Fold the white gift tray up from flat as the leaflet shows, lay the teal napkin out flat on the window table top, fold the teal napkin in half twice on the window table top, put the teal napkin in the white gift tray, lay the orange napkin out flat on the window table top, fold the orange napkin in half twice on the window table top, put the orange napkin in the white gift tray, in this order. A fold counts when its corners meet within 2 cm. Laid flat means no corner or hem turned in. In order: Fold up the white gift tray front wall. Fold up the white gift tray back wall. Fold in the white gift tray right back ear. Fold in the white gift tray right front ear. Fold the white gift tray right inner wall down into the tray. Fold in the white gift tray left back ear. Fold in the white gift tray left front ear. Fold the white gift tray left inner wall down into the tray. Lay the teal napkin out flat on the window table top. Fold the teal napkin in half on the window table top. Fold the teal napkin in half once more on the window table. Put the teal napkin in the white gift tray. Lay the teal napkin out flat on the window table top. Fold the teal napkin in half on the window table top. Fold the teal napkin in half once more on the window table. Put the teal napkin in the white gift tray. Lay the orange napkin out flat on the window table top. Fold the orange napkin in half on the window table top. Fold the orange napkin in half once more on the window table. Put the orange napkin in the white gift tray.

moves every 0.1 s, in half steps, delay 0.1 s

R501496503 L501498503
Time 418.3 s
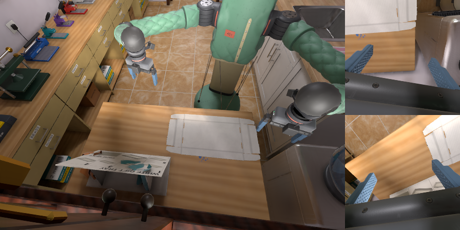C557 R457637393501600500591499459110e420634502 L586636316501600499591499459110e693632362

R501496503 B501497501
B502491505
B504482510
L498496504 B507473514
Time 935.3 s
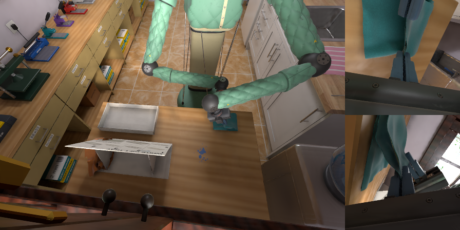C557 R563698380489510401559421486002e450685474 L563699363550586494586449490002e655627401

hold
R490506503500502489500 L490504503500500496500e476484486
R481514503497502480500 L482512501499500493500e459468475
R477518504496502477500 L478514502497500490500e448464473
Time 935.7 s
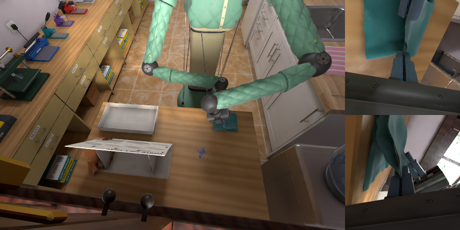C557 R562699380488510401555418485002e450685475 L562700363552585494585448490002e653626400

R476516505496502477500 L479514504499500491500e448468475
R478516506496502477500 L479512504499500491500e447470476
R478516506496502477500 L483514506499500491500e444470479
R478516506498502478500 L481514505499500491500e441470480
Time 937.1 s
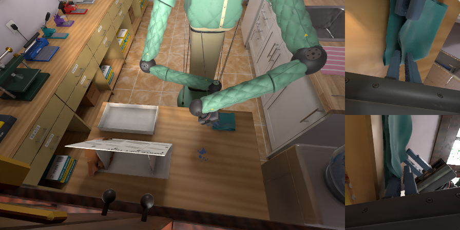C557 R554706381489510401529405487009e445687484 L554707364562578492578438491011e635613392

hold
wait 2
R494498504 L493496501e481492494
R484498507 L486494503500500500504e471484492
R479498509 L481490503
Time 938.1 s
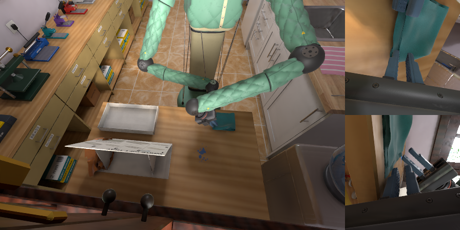C557 R549706383489510401528405488014e440686487 L549705364562578492578438491015e629609390

R481494514500500500503 L479486504499500502508
R486490529 L482474501501500507500
R494482543500500500511e482496512 L485462494503500514510
R497478550 L489456491503500519500
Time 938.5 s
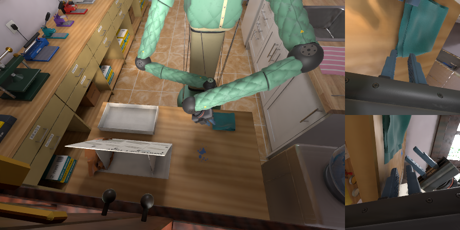C557 R545705387489510401528405487023e436685490 L544701364559580493580441491033e626607389

R498480547 L488458493501500518500e520484497
R499488530 L493474497500500511500
L499490497500500504500
L502498501
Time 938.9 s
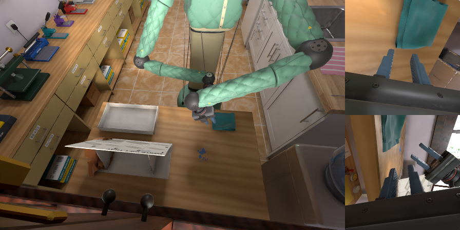C557 R544701395489510401528405487023e433686494 L542695363550586493586449490033e631603389

hold
hold
hold
R503496503
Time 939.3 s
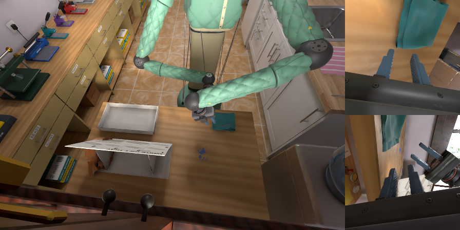C557 R544702395489510401528405487023e433686494 L542695362550586494586449490033e632603389

L503498503
R504498502 L504498502
L504498502
hold
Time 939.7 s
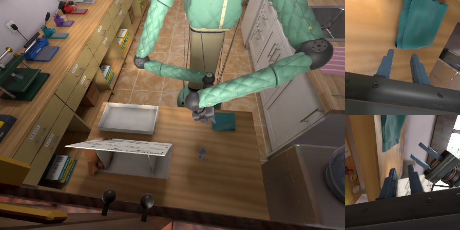C557 R544702395489510401528405487023e433686494 L542695362550586494586449490033e632603389

hold
R501496507501498509500 L503496503502504501504
R503496510501498518505e497490486 L505496504503508503500
R503496514504498527500 L507498505507514505500
R504496517506496533504 L510498506509518506500
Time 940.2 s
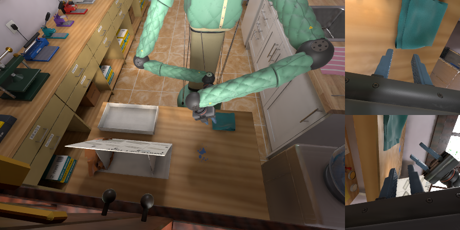C557 R544701396489510401534407487023e433685493 L543695363549587493586450487037e633603389

R505496519505496535500e494490483 L513498505509518506500
R506494517505496536500 L512496503507518505505
R504494517505496536500 L509498506509518506500
R504496517505496535503e494490483 L509498506509518506503
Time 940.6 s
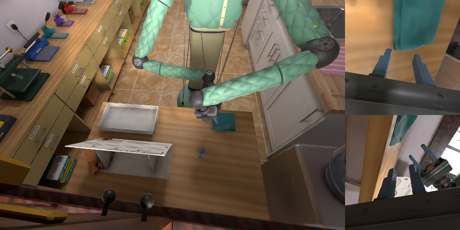C557 R545701399489511401557419485027e431683490 L544695363545589492585455473042e637602389

R503496519507494537500 L510496506509518506500
R504496517505496535505 L510496506509518506500
R503496519505496535500e497490481 L510498506509518506500
R503494519505496535500 L509498506509518506505
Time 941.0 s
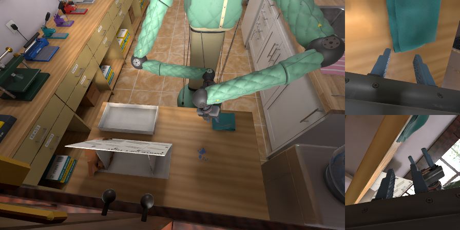C557 R545701403489513401577438484032e430681488 L546695364540591492582460458045e642601390

R501496518505496536500 L509498506509518506500
R502496516505496536500e497490480 L509498506509518506503e513496501
R504496512505496535500 L509496506509518506500
R507498509505496535503 L509496506509520506500
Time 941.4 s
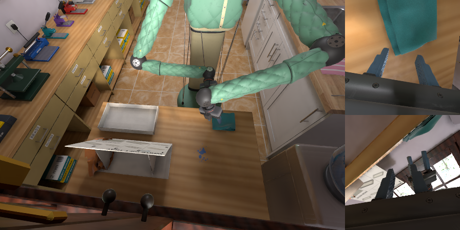C557 R546701406489513402591461485032e429679485 L548695365536593493577467445053e646600390

R509500510505494536500e503488476 L510498508509520506500
R508500507505494536504 L510498508508518507505
R506500507505494535500 L510498508509518506500
R508500507507494535500e503490476 L510498506509518506500
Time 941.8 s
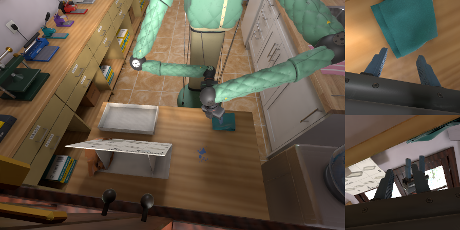C557 R547701408489514402598487487036e430677481 L550695366531595494569474433058e650599391

R508498507505494535500 L509496506507518505500
R508498507505496535500 L509498506507518505504
R508500507505496536504e507488473 L505502509506520507500
R508498507505494536500 L506504507504520506500
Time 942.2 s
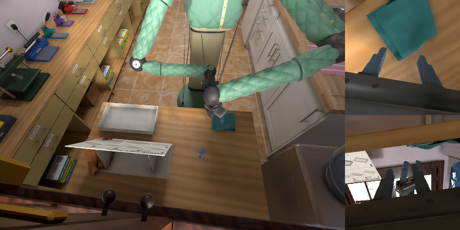C557 R548702409489516402599514491036e431676477 L551695367526596496560480422062e654599392

R508500507505494536500 L508506507504520506500
R509502510505494535500e508492475 L508506507504520506504
R508500507505496535500 L508506507504520506500
R508500507507496535500 L506506507501520507500
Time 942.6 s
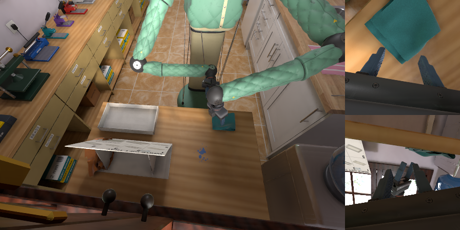C557 R550702411489517402592540497040e432674472 L553697369521598495548485414066e658599394

R509500506505494535500e509486471 L506506507501518507500e509502504
R509502504505492536500 L506506507504520506504
R508504501505494536500 L506504507504520506500
R506506500505494535504e511486472 L506506507504520506500
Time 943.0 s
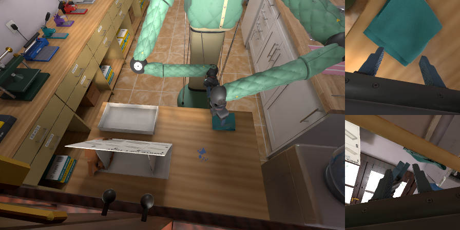C557 R551703412489518402578563503040e434671466 L554698370516599495536489407070e662599395

R509504499505494535500 L506506507502520505500
R509502499505494535500 L505506509502520505504
R511504500507492535500e512484470 L505504509504520506500
R508504501507492535500 L506504507503520508500
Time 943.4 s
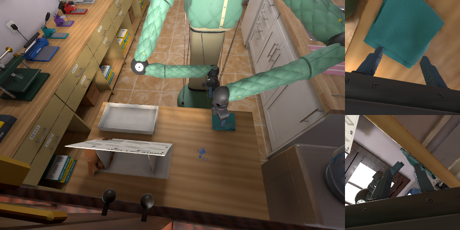C557 R553704411489519402559580509044e437669461 L555700371511599495522493403074e665599396

R506504500505494536500 L506504507503520508500
R508504501505494535500e514486471 L508506507502520505503
R508502501505494535500 L506504507502520505500
R506502500505494535500 L505506509504520506500
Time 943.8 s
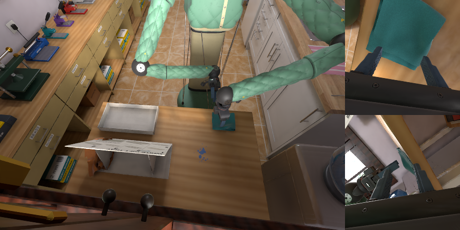C557 R555706411489520403535592515044e439666456 L557702372505600497507496400077e669600398

R506504500505494535500 L503506508504518506500
R506504502505494530500e509494489 L503504508502516505503
R504502502504494523500 L504502506500514504500
R501500503502496516500 L502502505501510503500
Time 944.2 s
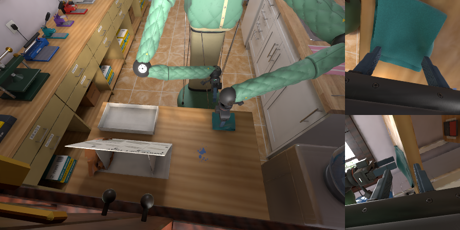C557 R556707411488521403510597520044e442664451 L558704373501600499493499400080e672601399

R501498503501498509500
hold
hold
hold
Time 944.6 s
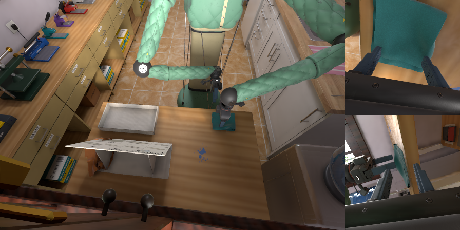C557 R557707411488521403502598521044e443664450 L559704373500600499489499401080e673601399

hold
R497498501
L495498502
R497498503
R497498503
hold
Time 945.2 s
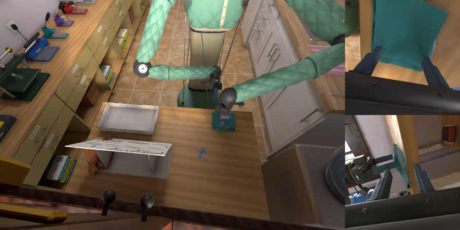C557 R556707411488521403502598521044e443664450 L558704374500600499489499401080e672601399

hold
L500512504e489506495
L500526506
L498528506
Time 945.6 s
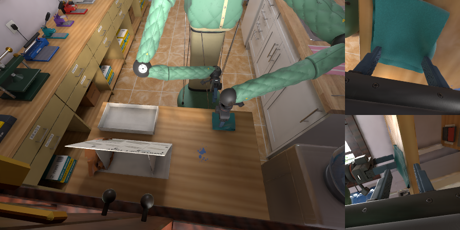C557 R556707411488521403502598521044e443664450 L558706374500600499489499401080e672601399

L497520503
L499510502
L499500502
L497496501
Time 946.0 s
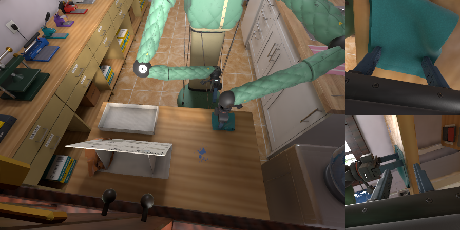C557 R556707411488521403502598521044e442664450 L558711374500600499489499401080e671604399

L493498501
L490498503
L488496504
L488496504
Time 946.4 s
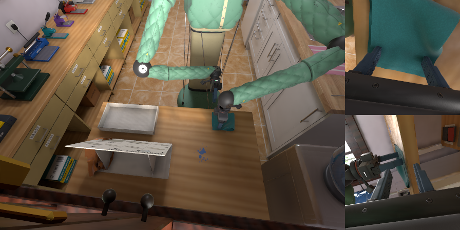C557 R556707411488521403502598521044e442664450 L557711374500600499489499401080e670604399

L488498504
L490498503
L493496501
hold
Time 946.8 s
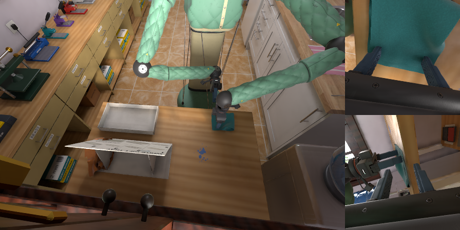C557 R556707411488521403502598521044e443664450 L555711374500600499489499401080e668605398

hold
L498498504
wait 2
L497498501
L493498501
L490498503
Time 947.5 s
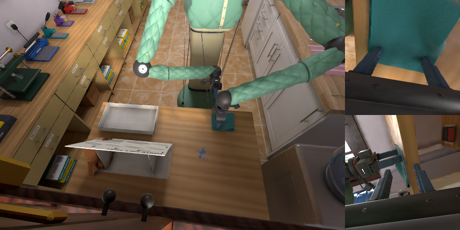C557 R556707411488521403502598521044e442664450 L554711374500600499489499401080e668605398

L490498504
L490496504
L490496504
hold
